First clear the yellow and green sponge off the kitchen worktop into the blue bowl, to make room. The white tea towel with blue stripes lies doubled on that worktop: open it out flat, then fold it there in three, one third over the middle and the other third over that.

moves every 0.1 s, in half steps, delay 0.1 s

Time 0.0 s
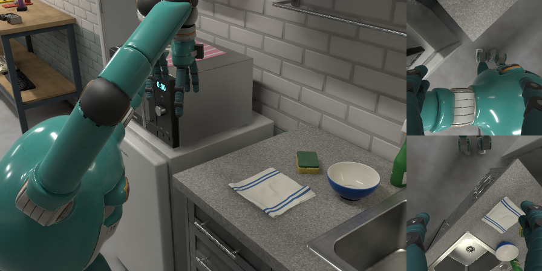C527 R488610512500600500517500598126t500425646i512574647m488574647e452589458 L465625571499600500482500402126t500575645i512426647m488426647e468604635

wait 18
L502500500
L509502497500496500500
L519506493500490498500
L539510489501482496500
L556514484501474496500
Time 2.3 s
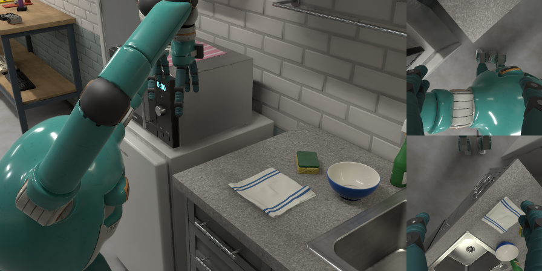C527 R488610512500600500517500598126t500425646i512574647m488574647e452589458 L467625570500600501486501401126t500575645i512426647m488426647e469604635

L567516480501468494500
L573518479501466492500
L575518477501466492500
L575520477501464494500
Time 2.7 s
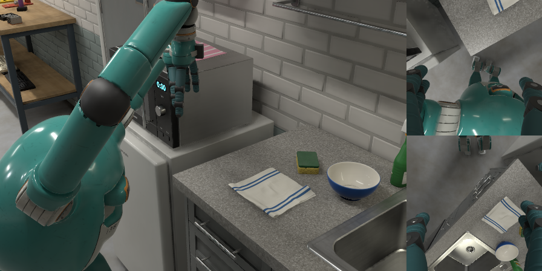C527 R488610512500600500517500598126t500425646i512574647m488574647e452589458 L481629567504600502508502400126t500575645i512426647m488426647e473604632

L575520479501464492500
L577520481501464492500
L578524484503464492500
L578526486501466492500t500496500i500504500m500504500
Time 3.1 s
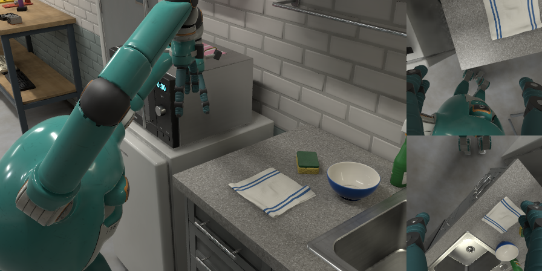C527 R488610512500600500517500598126t500425646i512574647m488574647e452589458 L497633563507600505534503406126t500575645i512426647m488426647e479605626

L579530488501466492500t500488500i500512500m500512500
L583534493501464492500t500488500i500512500m500512500
L586538499501464492500t500490500i500511500m500511500e520510479
L587542503501466492500t500499500i500501500m500501500e520510481
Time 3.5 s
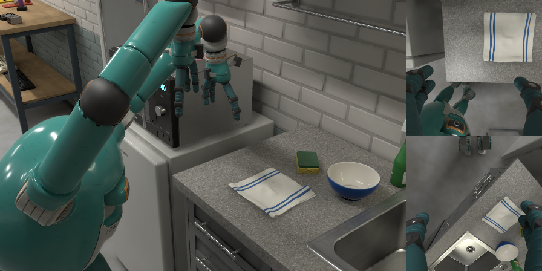C527 R488610512500600500517500598126t500425646i512574647m488574647e452589458 L515640561510599510557502418112t500565646i512436647m488436647e484607621

L586544507501466492500t500492502i500506501m500506501e522516482
L585548511501466494500t500501500i500502500m500502500e524520482
L586554518501468494500t500499499e523524484
L586552522501470492500t500501499
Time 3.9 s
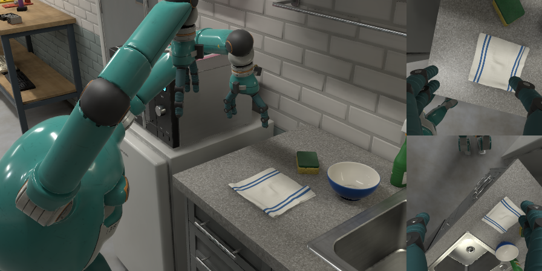C527 R488610512500600500517500598126t500425646i512574647m488574647e452589458 L533650563511598514577501436100t500559647i512442647m488442647e489611616

L583554523501470492500t500489501i500508501m500508501
L583554523501470492500t500498500i500500499m500500499
L583556523501470494500t500495500i500503500m500503500
L584554521501470494500t500504499i500496499m500496499
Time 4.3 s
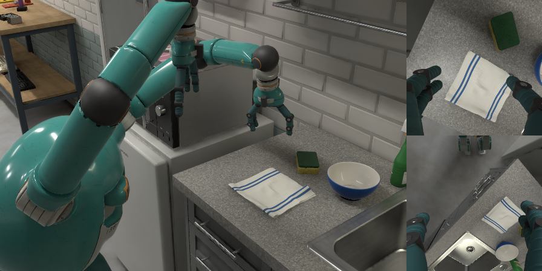C527 R488610512500600500517500598126t500425646i512574647m488574647e452589458 L551662568512598518589497455092t500555647i512446647m488446647e495617612

L583554523501470492500
L583554523503470492500
L580550520501472494500
L572544519501476494500
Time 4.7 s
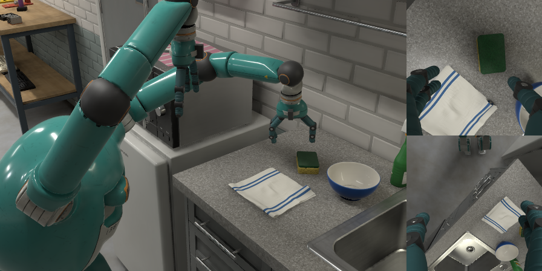C527 R488610512500600500517500598126t500425646i512574647m488574647e452589458 L569674574511597522597494476098t500558646i512443647m488443647e501624603

L552534514501482494500
L533520508501488496500
L515508505
L504502501500498498500
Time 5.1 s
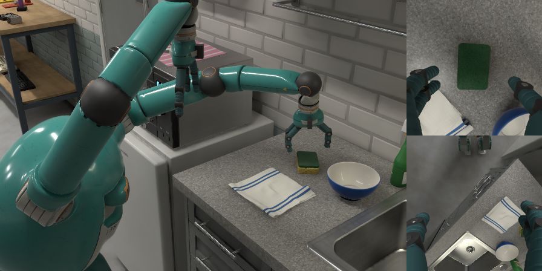C527 R488610512500600500517500598126t500425646i512574647m488574647e452589458 L580682577510596525599492490099t500559646i512442647m488442647e506632592

hold
L500498500
L502502500t500494500i500504500m500504500
L501510504t500493500i500511500m500511500
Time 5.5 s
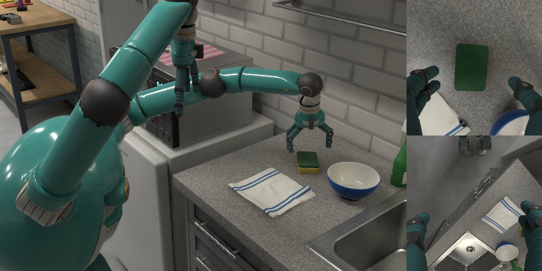C527 R488610512500600500517500598126t500425646i512574647m488574647e452589458 L581682577511596525599491491099t500559646i512442647m488442647e506632592

L503522509502502502500t500494500
L504538513t500498500i500505500m500505500
L506552511500502502500i500503500m500503500
L503554509500500502500
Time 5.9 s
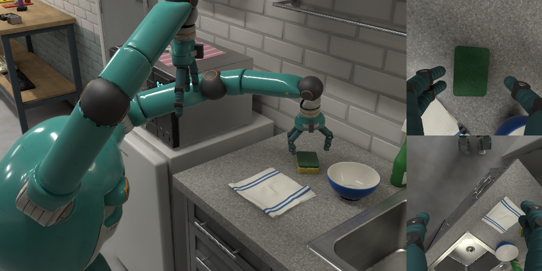C527 R488610512500600500517500598126t500425646i512574647m488574647e452589458 L581685578510596525599492490084t500552646i512451647m488451647e506635593

L501548504t500497500
L500538502t500498500
L500528500t500496500i500503500m500503500
L500516500i500501500m500501500
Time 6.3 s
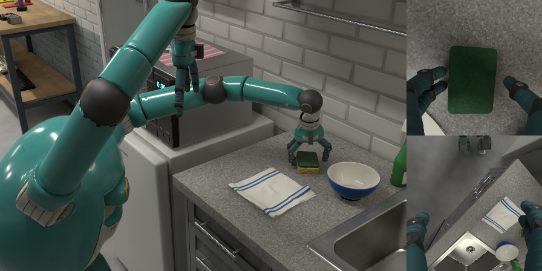C527 R488610512500600500517500598126t500425646i512574647m488574647e452589458 L582697580509596525599493490081t500551646i512453647m488453647e507639595

Lt500497500i500502500m500502500
Lt500499500i500499500m500499501
Lt500497500i500504497m500506495
Lt500491493i500512486m500514485
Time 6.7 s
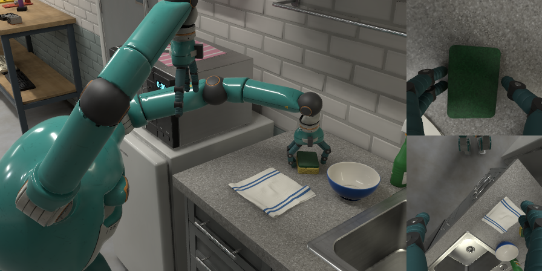C527 R488610512500600500517500598126t500425646i512574647m488574647e452589458 L581698580509596525599493490077t500548646i512454646m488454646e508640595

Lt500489489i500513485m500514485
Lt500490487i500504493m500504493
Lt500495493i500503494m500502496
Li500503497
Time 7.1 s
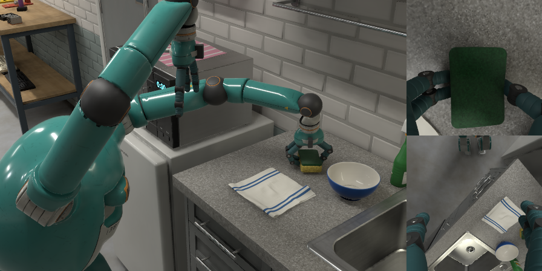C527 R488610512500600500517500598126t500425646i512574647m488574647e452589458 L581699580509596525599493490057t500540637i512465634m488466633e508640596

hold
Lt500497500i500502500m500501500
Lt500497502i500504499m500504499
Lt500494501i500506498m500506498
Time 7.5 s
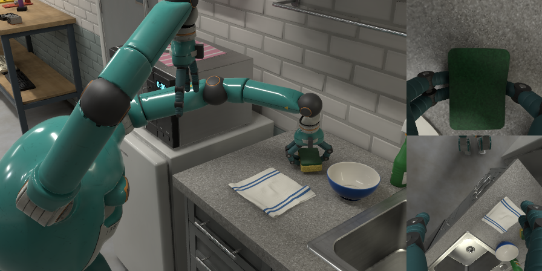C527 R488610512500600500517500598126t500425646i512574647m488574647e452589458 L582699580509596525599493490055t500539634i512466631m488467631e508640596

Lt500492500i500508498m500508498
Lt500492498i500507498
Lt500494497
Li500504499
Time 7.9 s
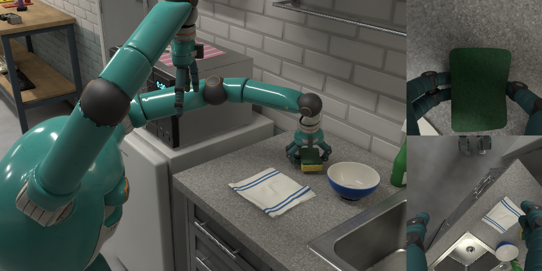C527 R488610512500600500517500598126t500425646i512574647m488574647e452589458 L582699580509596525599493490047t500535635i512471630m488471630e508640596

Lt500497497i500503500m500502500
Lt500498498
Lt500499498i500502500
L500494498500504500500
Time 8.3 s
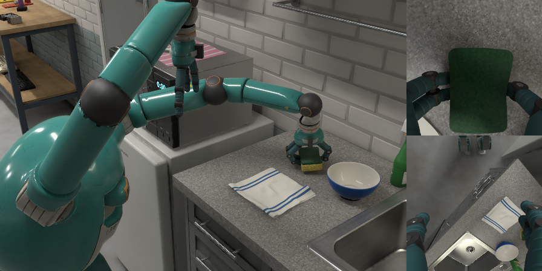C527 R488610512500600500517500598126t500425646i512574647m488574647e452589458 L582699580509596525599493490046t500535633i512471631m488472630e508640596

L500484498502510498500
L499468496503518496500t500498499m500501500
L497458495505524497500
L497448493505530495500i500502500e489462516
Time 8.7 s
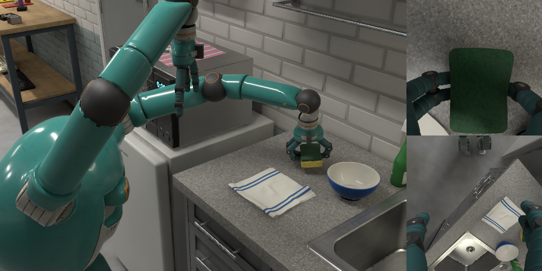C527 R488610512500600500517500598126t500425646i512574647m488574647e452589458 L582694579513596526598492480048t500536632i512471631m488471631e507638597

L497444491505534495500e484460520
L497444491505534495500e487464516
L500452490507534495500
L505458485507534495500
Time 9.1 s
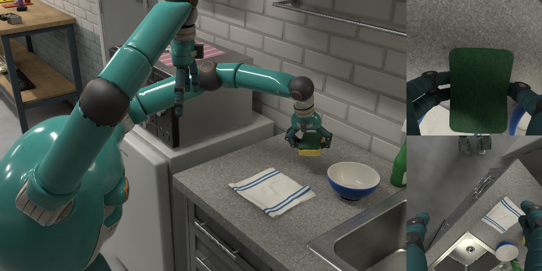C527 R488610512500600500517500598126t500425646i512574647m488574647e452589458 L582683577523594525590489457049t500537632i512470631m488471631e504630601

L507464481505534495500
L508472477505534495500
L513480474505536493500
L516488470505536493500
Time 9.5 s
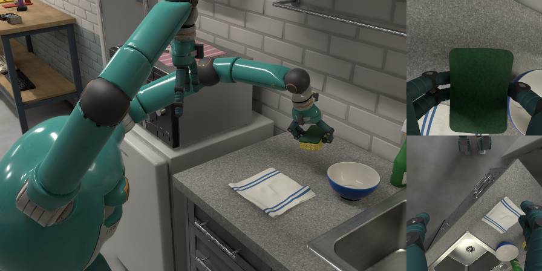C527 R488610512500600500517500598126t500425646i512574647m488574647e452589458 L583676574531592522577489438049t500537632i512470631m488471631e502626602

L516492468507534495500
L519496465507534495500
L521500463505534493500
L521500465505534493500
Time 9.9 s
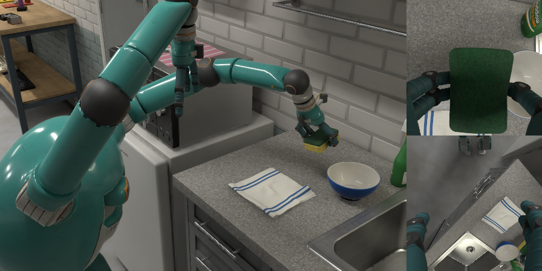C527 R488610512500600500517500598126t500425646i512574647m488574647e452589458 L588674566541590516555489417049t500537632i512470631m488471631e503626600

L519500465505534493500
L519500465505534493500
L521500465505534495500
L521500465505534495500i500502499
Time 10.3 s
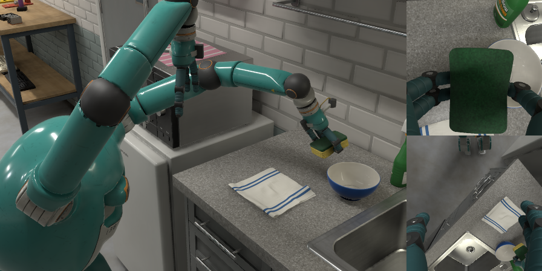C527 R488610512500600500517500598126t500425646i512574647m488574647e452589458 L592674558548587508532491406049t500537632i512470631m488471631e504628598

L521500465505536493500
L521500463505536493500
L521498465507534493500
L521500465507534493500
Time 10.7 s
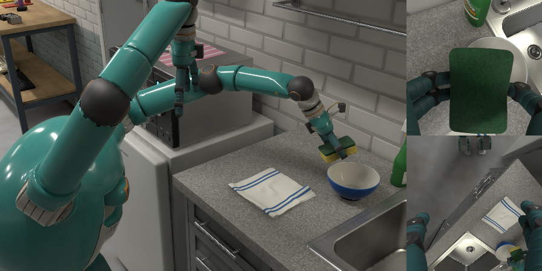C527 R488610512500600500517500598126t500425646i512574647m488574647e452589458 L597674550552585498506494400049t500537632i512470631m488471631e505630595

L521504465505534495500
L523512465505532495500
L524522468505528495500
L523536476503520496500
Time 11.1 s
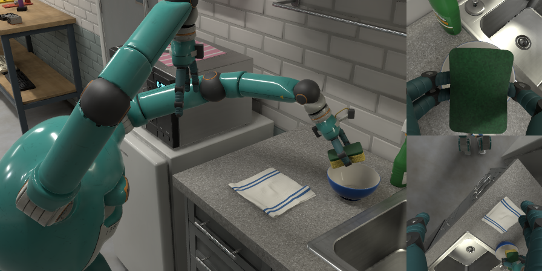C527 R488610512500600500517500598126t500425646i512574647m488574647e452589458 L602676543554583489481499402049t500537632i512470631m488471631e506634589

L519544487501510496500
L513548494500504498500
L511546496
L511538498
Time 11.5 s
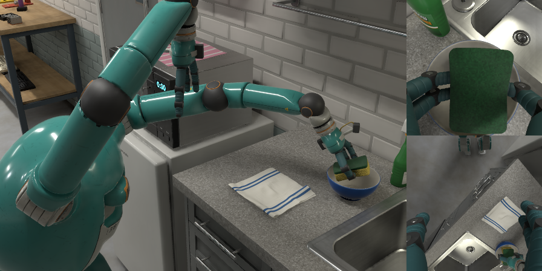C527 R488610512500600500517500598126t500425646i512574647m488574647e452589458 L605684540554583485474500403049t500537632i512470631m488471631e508640585

L509528497
L504516499
hold
hold
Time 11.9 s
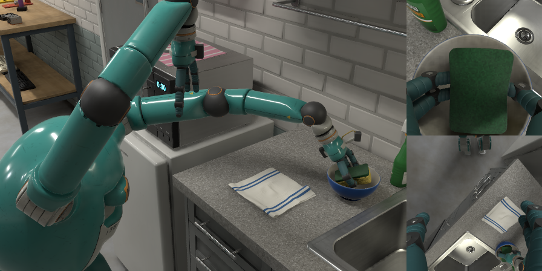C527 R488610512500600500517500598126t500425646i512574647m488574647e452589458 L607690540554583485474500403049t500537632i512470631m488471631e509644583

hold
L500500500t500498501i500501501m500500501
Lt500501508i500496508m500495508
Lt500506512i500489514m500488514
Lt500506511i500488513m500487513
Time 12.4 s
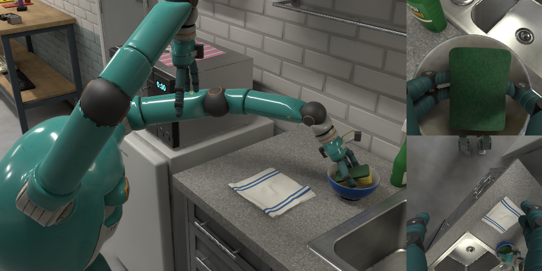C527 R488610512500600500517500598126t500425646i512574647m488574647e452589458 L607690540554583485474500403055t500539637i512466636m488467636e509644583

Li500491509m500490509
Lt500503502i500496503m500496503
Lt500502501m500500501
Lt500500499i500501500
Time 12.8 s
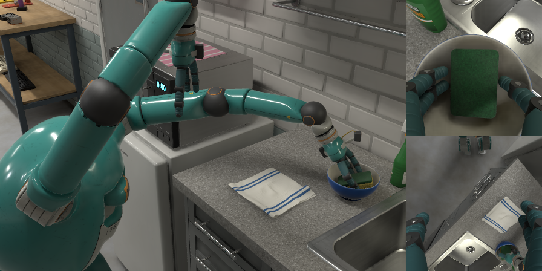C527 R488610512500600500517500598126t500425646i512574647m488574647e452589458 L607690540554583485474500403072t500544646i512455647m488455647e509644583

Lt500500499
hold
hold
Lt500500501
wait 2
R498496500 L500492500
R496480501500500498500e490478500 L500474500e493480493
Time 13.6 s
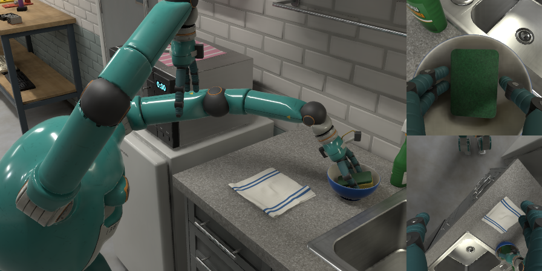C527 R488610512500600500517500598126t500425646i512574647m488574647e452589458 L607690540554583485474500403072t500545646i512456647m488456647e509644583

R493460503e483456503 L498450500500500498500e489464484
R491444503498500498500e482446507 L498432500501500496500e482454474
R494442501498500498500e488450510 L497436495500502498500e476458451
R498444500e488452510 L497420495499502496500e470450442
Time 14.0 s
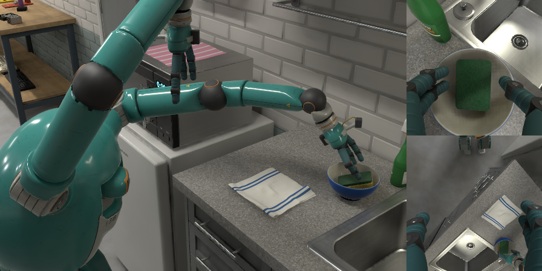C527 R486600512502600499517501598126t500425646i512574647m488574647e449581459 L607678540556582485474500404072t500545646i512456647m488456647e506637580

R498450500e486452508 L491384503498498489500e454436417
R498456500e484454509 L482348509497498485500e448416428
R502466498e484458509 L473338505497500481500e453406477
R511482498502500502500e486466508 L478372508499498484500e467418527
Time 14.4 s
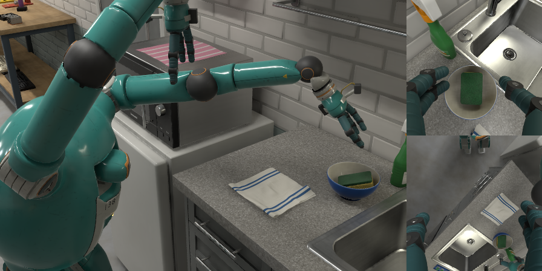C527 R485589512502600499517501598126t500425646i512574647m488574647e446571462 L604650540562577483474500404072t500545646i512456647m488456647e498623565

R516502499501500504500 L489442506
R516512499
hold
R498490500
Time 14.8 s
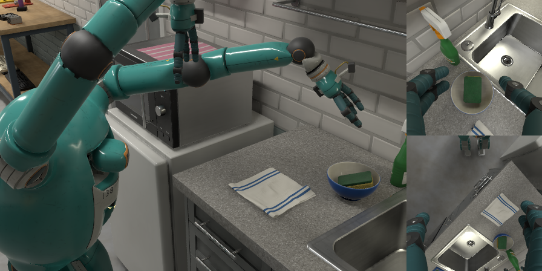C527 R489590512499600499517501598126t500425646i512574647m488574647e446567462 L602641541565574484474502403072t500545646i512456647m488456647e493613567

Le499492506
R492496501500500500500
R500500500
hold
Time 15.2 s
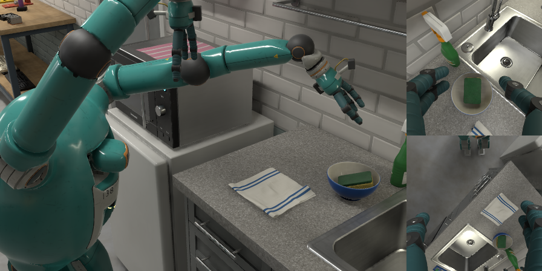C527 R487589512500600500517500599126t500425646i512574647m488574647e445567463 L602638541566574484475502403072t500545646i512456647m488456647e493612568

L501498496498500500500
L494494491496500501500e501496506
L485496481493498505500e502494513
L480504474490494510500e503492517
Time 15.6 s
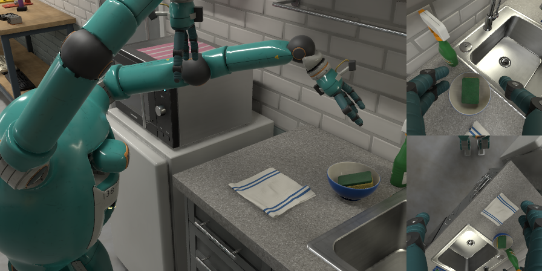C527 R488589512500600500517500598126t500425646i512574647m488574647e445567463 L602639539565574483475499403072t500545646i512456647m488456647e493612568

L473514467487490514500e503490519
L464524465486486520500e502490523
L451530467484482523500e503480529
L441554475486480532500e501486531
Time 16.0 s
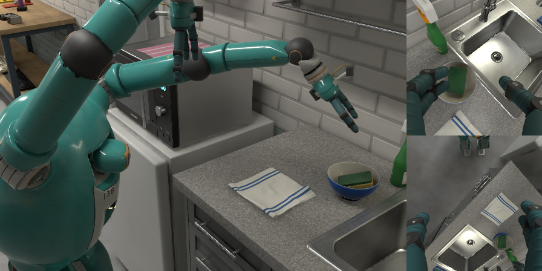C527 R488589512500600500517500599126t500425646i512574647m488574647e445567463 L595642532558579481484488402072t500545646i512456647m488456647e494610572

L433564488487474536500e500482533
L425584501491468541500e502486535
L418584514494464542500e499482536
L411592529500460543500e500486533
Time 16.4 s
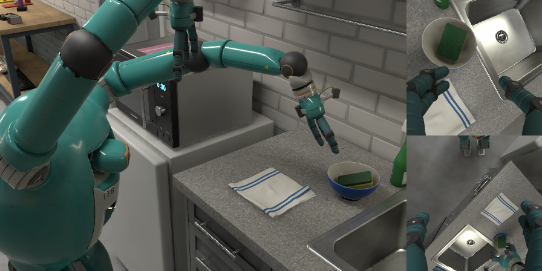C527 R488589512500600500517500598126t500425646i512574647m488574647e445567463 L580657530539590484510478403072t500545646i512456647m488456647e494606579

L410586539503460541500e498486532
L413578545505460540500e497488530
L418568546508462536500e498492524
L427560544508466532500e501496518
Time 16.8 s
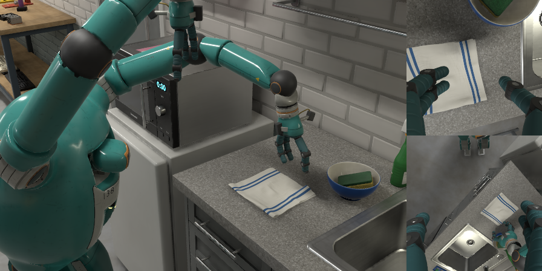C527 R488589512500600500517500599126t500425646i512574647m488574647e445567463 L562673536518598493539486409072t500545646i512456647m488456647e493603587

L445540537508472524500e497494516
L461526525505482515500e498496510
L479512513503490509500
L491506504
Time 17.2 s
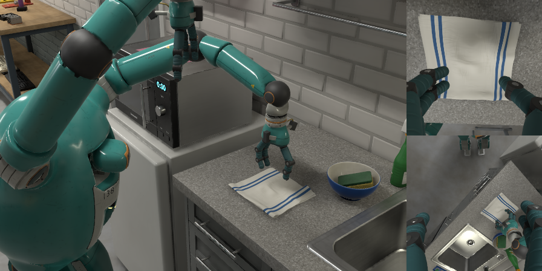C527 R488589512500600500517500598126t500425646i512574647m488574647e445567463 L548683545500600500559500419072t500545646i512456647m488456647e493602590

hold
hold
hold
hold
